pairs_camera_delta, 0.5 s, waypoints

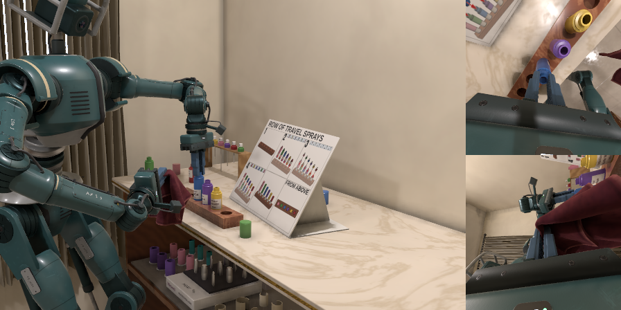R -189 49 1406, 24 -44 87, 8 90 43, 5. L -107 52 1650, 4 99 14, -58 14 -80, 15. Base. Camera 497, 0 -98 -20

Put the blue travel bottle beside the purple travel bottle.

R: position x=+0 y=+0 z=+0 rotation rx=+0.1 ry=+0.0 rz=-0.1 grip=-5 | L: position x=+0 y=+3 z=+1 grip=-15
